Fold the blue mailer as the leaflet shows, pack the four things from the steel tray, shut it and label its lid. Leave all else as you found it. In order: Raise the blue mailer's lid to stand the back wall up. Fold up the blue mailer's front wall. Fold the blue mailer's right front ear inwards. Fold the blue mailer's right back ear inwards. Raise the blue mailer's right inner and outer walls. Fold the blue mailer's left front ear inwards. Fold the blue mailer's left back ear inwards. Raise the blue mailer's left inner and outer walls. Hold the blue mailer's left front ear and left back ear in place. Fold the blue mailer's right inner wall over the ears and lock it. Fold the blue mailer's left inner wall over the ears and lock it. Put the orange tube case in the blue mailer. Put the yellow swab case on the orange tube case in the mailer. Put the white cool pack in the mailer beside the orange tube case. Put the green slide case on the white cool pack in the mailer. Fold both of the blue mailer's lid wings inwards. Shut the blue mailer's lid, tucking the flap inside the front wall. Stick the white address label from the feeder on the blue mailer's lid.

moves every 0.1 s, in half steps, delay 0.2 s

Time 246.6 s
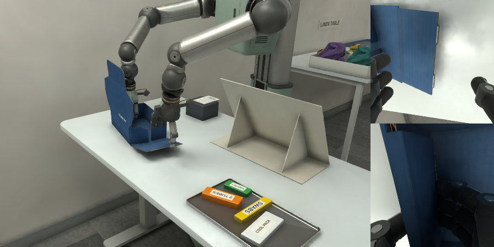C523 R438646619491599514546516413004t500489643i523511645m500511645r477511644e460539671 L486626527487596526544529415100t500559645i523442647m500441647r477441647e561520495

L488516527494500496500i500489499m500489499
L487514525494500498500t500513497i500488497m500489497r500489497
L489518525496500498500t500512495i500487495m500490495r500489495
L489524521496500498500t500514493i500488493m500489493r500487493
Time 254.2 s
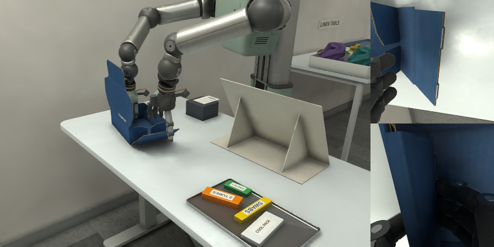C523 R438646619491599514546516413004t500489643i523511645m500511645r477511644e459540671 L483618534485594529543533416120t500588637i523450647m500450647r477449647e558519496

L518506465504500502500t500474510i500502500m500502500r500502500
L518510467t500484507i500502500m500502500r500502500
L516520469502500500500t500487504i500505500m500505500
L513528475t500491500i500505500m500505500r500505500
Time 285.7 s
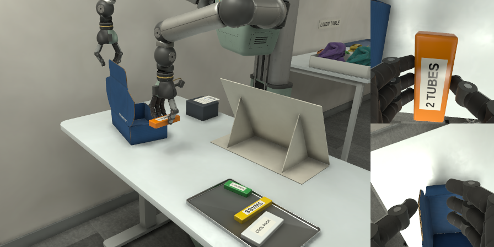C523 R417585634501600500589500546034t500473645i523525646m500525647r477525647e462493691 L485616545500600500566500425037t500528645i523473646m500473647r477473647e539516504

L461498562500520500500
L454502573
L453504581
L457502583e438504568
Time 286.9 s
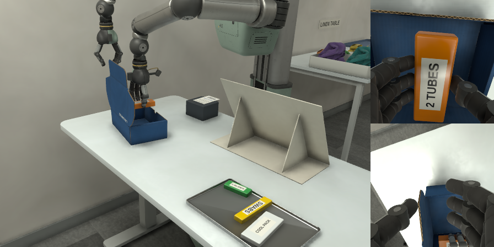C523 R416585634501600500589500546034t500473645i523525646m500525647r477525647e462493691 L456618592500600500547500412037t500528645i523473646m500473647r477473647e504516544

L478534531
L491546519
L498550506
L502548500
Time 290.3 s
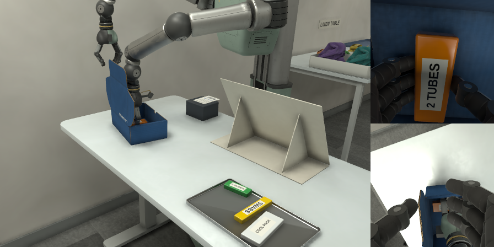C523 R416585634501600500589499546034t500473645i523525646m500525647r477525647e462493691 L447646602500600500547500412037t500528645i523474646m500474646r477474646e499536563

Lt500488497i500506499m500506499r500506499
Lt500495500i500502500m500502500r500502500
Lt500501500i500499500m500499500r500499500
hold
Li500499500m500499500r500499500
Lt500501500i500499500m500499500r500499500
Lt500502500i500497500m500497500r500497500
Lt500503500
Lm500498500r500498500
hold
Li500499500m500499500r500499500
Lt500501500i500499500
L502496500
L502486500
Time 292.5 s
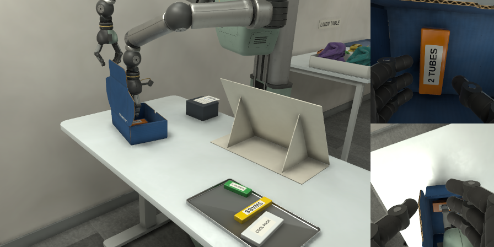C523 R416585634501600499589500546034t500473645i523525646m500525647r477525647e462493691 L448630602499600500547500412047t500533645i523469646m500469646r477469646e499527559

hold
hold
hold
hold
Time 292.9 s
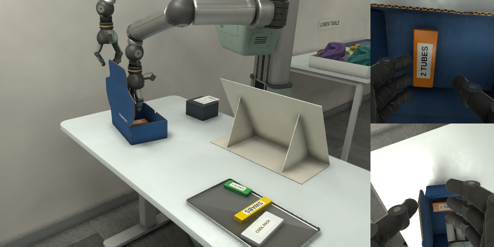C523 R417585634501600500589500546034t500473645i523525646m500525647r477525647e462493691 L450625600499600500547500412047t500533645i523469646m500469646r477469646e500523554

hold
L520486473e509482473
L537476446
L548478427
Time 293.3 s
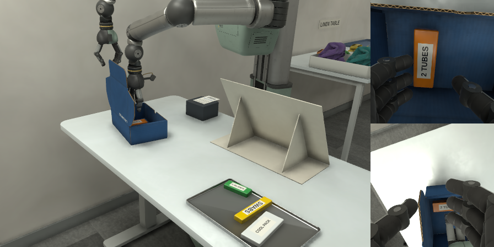C523 R416585634501600500589500546034t500473645i523525646m500525647r477525647e462493691 L451625600500600500547500412047t500533645i523469646m500469646r477469646e500523554

L552490421
L553494415
L553498419500500498500
L551500417
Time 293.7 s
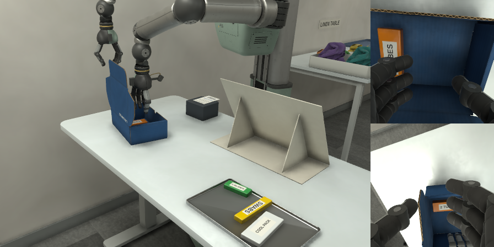C523 R417585634501600500589500546034t500473645i523525646m500525647r477525647e462493691 L461621583499600500547500412047t500533645i523469646m500469646r477469646e507518538

L551500415e552490435
L549498417
L548496421
L551496419500498500500
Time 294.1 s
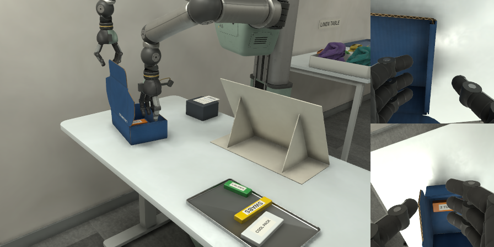C523 R417585634501600500589499546034t500473645i523525646m500525647r477525647e462493691 L472621565500600500547500412047t500533645i523469646m500469646r477469646e519516521

L553498419
L558500421500496500500e567496452
L560500424500494500500
L560498426500494500500
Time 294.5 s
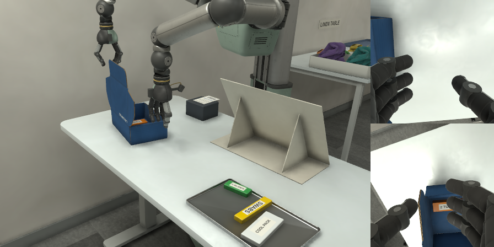C523 R417585634501600500589499546034t500473645i523525646m500525647r477525647e462493691 L484621547500600500548500412047t500533645i523469646m500469646r477469646e534516508

L562498426498494498500
L562496428498494498500
L564498428500494500500e581502473
L560500426500494500500
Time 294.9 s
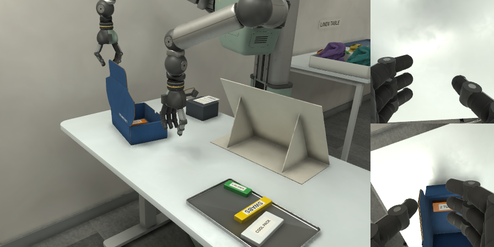C523 R417585634501600500589499546034t500473645i523525646m500525647r477525647e462492691 L495621532500600500552500414047t500533645i523469646m500469646r477469646e552516498

L558502427500494500500
L558500427498494500500
L558500427498494500500
L560498426500494498500
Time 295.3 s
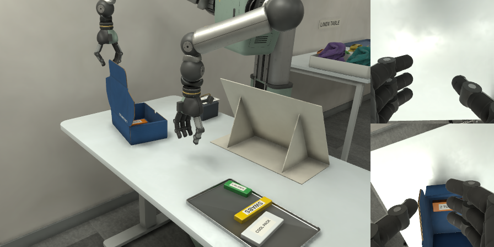C523 R417585634501600500589500546034t500473645i523525646m500525647r477525647e462492691 L510621514499600501556501417047t500533645i523469646m500469646r477469646e571517493

L562496430500494498500
L562496430498494500500
L564500428498494500500
L564500428500494500500
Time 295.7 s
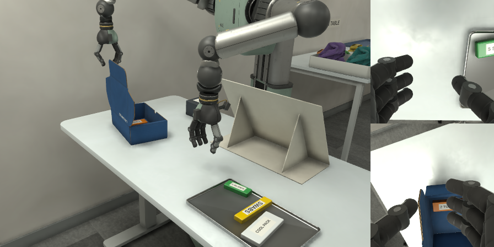C523 R417585634501600500589499546034t500473645i523525646m500525647r477525647e462492690 L524621498500600500560500420047t500533645i523469646m500469646r477469646e589521492

L560498428500494500500
L558498429498494500500
L558498431498494498500
L558498431498494500500
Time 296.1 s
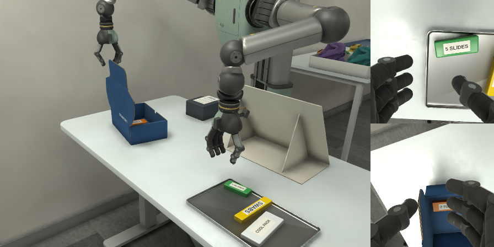C523 R417585634501600500589500546034t500473645i523525646m500525647r477525647e462493690 L537622481499600501563501423047t500533645i523469646m500469646r477469646e604525494

L558500429498494500500
L553506437
L543512449
L544518455
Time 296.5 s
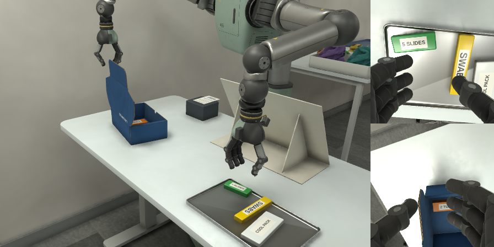C523 R417585634501600500589500546034t500473645i523525646m500525647r477525647e462493690 L550622465499600500567501425047t500533645i523469646m500469646r477469646e612527496

L544518459
L529510478
L510502495
hold
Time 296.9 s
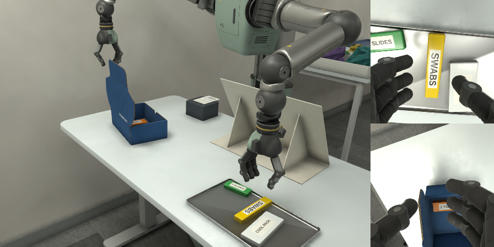C523 R417585634501600500589499546034t500473645i523525646m500525647r477525647e462493690 L559626456500600500567500425047t500533645i523469646m500469646r477469646e613527497

hold
L500496502500500500500
L502500502
L504522506
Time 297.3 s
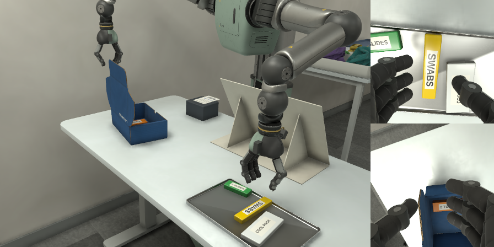C523 R417585634501600500589500546034t500473645i523525646m500525647r477525647e462493690 L559626455500600500567500425047t500533645i523469646m500469646r477469646e614527497

L507548510
L506558508
L506556504
L504542502500500500500
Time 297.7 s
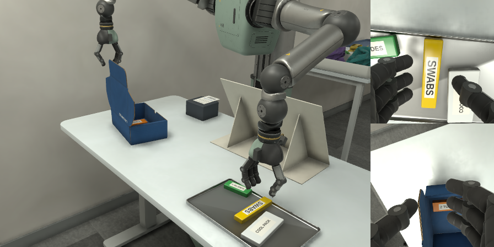C523 R417585634501600500589500546034t500473645i523525646m500525647r477525647e462493690 L560634456500600500567500425047t500533645i523469646m500469646r477469646e612527497

L504530504
L502520502
L502520502
hold
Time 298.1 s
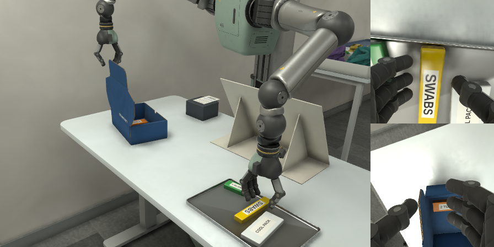C523 R417585634501600500589499546034t500473645i523525646m500525647r477525647e462493690 L561643456500600500567500425047t500533645i523469646m500469646r477469646e608528495

L500502502
hold
hold
hold
hold
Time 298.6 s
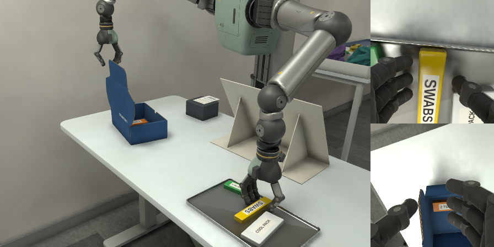C523 R417585634501600500589500546034t500473645i523525646m500525647r477525647e462493690 L560646456500600500567500425047t500533645i523469646m500469646r477469646e606528495

L500496504
hold
L500496504
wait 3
L500500502
L500502502
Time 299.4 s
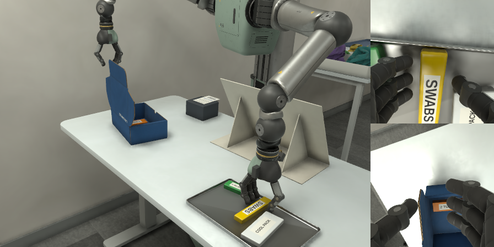C523 R417585634501600500589500546034t500473645i523525646m500525647r477525647e462493690 L560645457500600500567500425047t500533645i523469646m500469646r477469646e606528495

L502502502
L502500502
L500500502
L500500502
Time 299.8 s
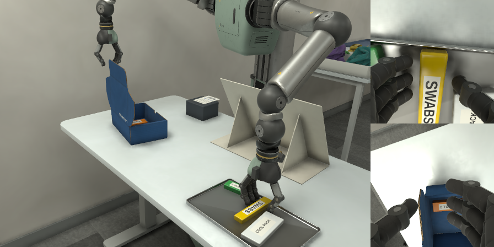C523 R417585634501600500589499546034t500473645i523525646m500525647r477525647e462493690 L560646456500600500567500425047t500533645i523469646m500469646r477469646e606528495

L500500502
L500498502
Li500499500
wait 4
L502498502t500498500i500502500m500501500r500501500
Lt500495500i500505500m500504500r500504500
hold
Lt500495500i500504500m500504500r500504500
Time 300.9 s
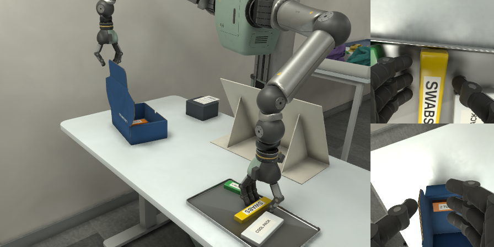C523 R417585634501600500589500546034t500473645i523525646m500525647r477525647e462493690 L560646456500600500567500425047t500533645i523468646m500469646r477469646e605528495

Lt500495500i500504500m500504500r500504500
Lt500495500i500504500m500504500r500504500
Lt500495500i500504500m500504500r500504500
Lt500495500i500504500m500504500r500504500
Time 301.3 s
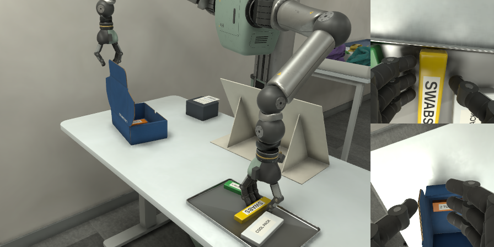C523 R417585634501600500589500546034t500473645i523525646m500525647r477525647e462493690 L560646456500600500567500425038t500529645i523473646m500473646r477473646e605528495

Lt500495500i500504500m500504500r500504500
Lt500495500i500504500m500504500r500504500
Lt500499500i500504500m500504500r500504500
Lt500498499i500500501m500499500r500499500
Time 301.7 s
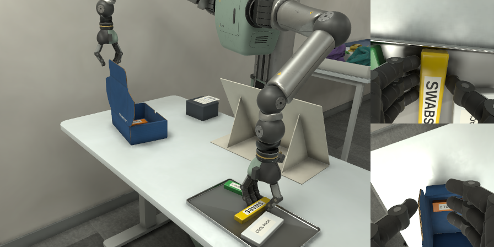C523 R417585634501600500589500546034t500473645i523525646m500525647r477525647e462493690 L560646456500600500567500425029t500524645i523478646m500478646r477478646e605528495

Lt500492497i500502499m500502499r500502499
Lt500486495i500505498m500504498r500504498
Lt500484495i500507498m500507498r500507498
Li500507498r500507498
Lm500507498
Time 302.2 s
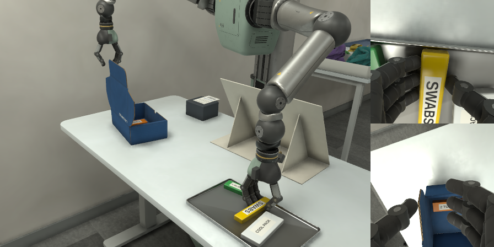C523 R417585634501600500589500546034t500473645i523525646m500525647r477525647e462493690 L560646456500600500567500425026t500523644i523479646m500479646r477479646e605528495

Lt500487495
Lr500508498
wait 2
L500488502
L498478502
L498474502
L500472504
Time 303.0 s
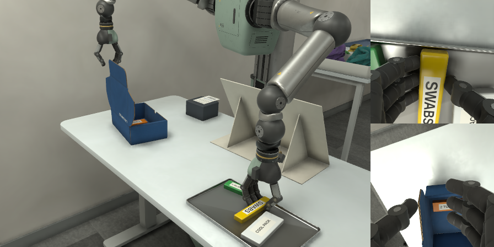C523 R417585634501600500589499546034t500473645i523525646m500525647r477525647e462493690 L560646456500600500567500425025t500522644i523479646m500479646r477479646e606528495

L497458510
L493444518
L493438522
L489440527
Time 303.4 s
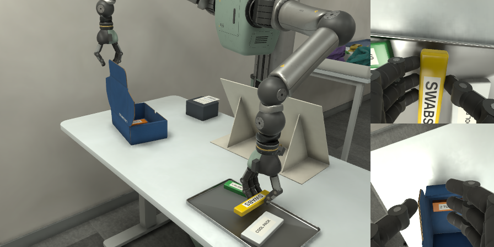C523 R417585634501600500589499546034t500473645i523525646m500525647r477525647e462493690 L559639457500600500567500425025t500521644i523479646m500479646r477479646e609527496

L474452542500502500500
L459466556500504500500
L448474567500506500500
L442478575500506500500
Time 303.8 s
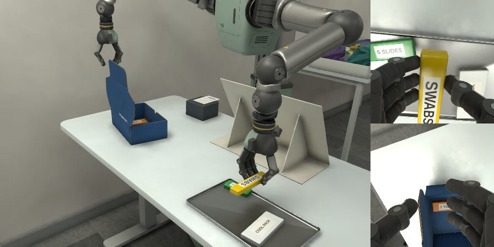C523 R417585634501600500589500546034t500473645i523525646m500525647r477525647e462493690 L556627463500600500566500425025t500521644i523479646m500479646r477479646e615527498

L442482577500506500500
L442486577502508500500t500488496i500508497
L442484577502508500500
L442484579500508500500
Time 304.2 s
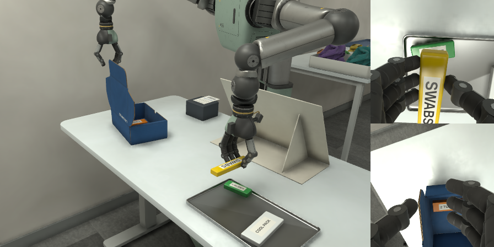C523 R417585634501600500589499546034t500473645i523525646m500525647r477525647e462493690 L543622479500600499563500422025t500521644i523479646m500479646r477479646e610526496

L444486577500506500500
L442488579500506500500
L443492583502506500500e425486490
L445494583
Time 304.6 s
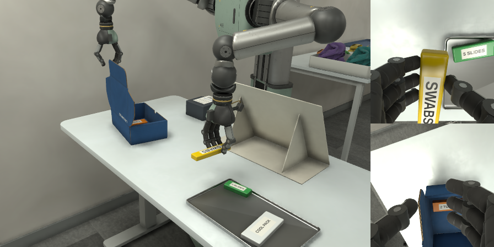C523 R417585634501600500589499546034t500473645i523525646m500525647r477525647e462493690 L532620493500600499558500419025t500522644i523479646m500479646r477479646e599525493

L447496581500504500500
Re500506494 L450498579500506500500e416492503
L447496583500506502500
L445494581500504502500
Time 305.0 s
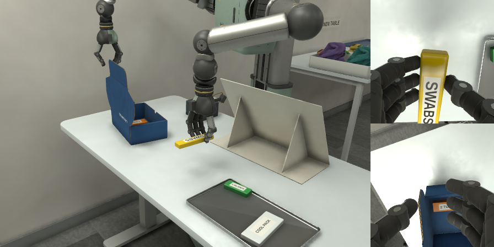C523 R417585634501600500589499546034t500473645i523525646m500525647r477525647e462492690 L518619513501600500555499417025t500522644i523479646m500479646r477479646e583523492

L445496583500504500500
L445498581500504500500e403496526
L443498585502506502500e400486536
L445496583
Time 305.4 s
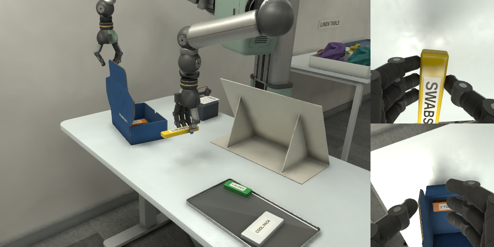C523 R417585634501600500589500546034t500473645i523525646m500525647r477525647e462492690 L505618530500600499552499415025t500522644i523479646m500479646r477479646e563521494

L447496583500504500500
L449498585500504500500e405486557
L447498583500504502500e411474561
L447500581
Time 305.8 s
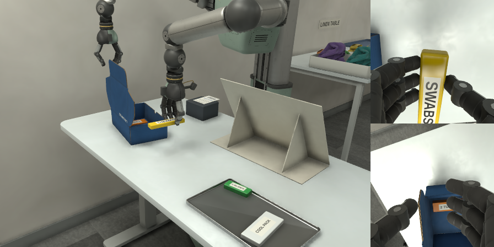C523 R417585634501600500589499546034t500473645i523525646m500525647r477525647e462492690 L492618549500600500549500413025t500522644i523479646m500479646r477479646e542520502

L451502581
L454504579
L452500579e438504570
L452500579
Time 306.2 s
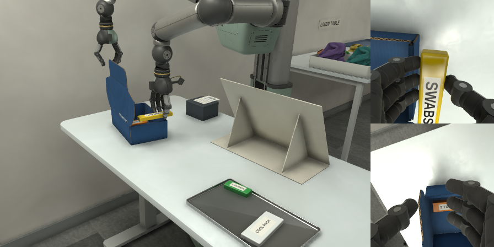C523 R416585634501600500589500546034t500473645i523525646m500525647r477525647e462492691 L480619567500600500548500412025t500522644i523479646m500479646r477479646e524517516

L451498585
L451498585e447494587
L454504579e451486593
L454506575
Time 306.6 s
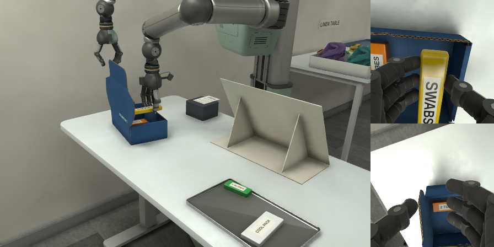C523 R416585634501600500589500546034t500473645i523525646m500525647r477525647e462493691 L469619585500600500548500412025t500522644i523479646m500479646r477479646e511519532

L461510562
L469514552
L474520538
L485530521
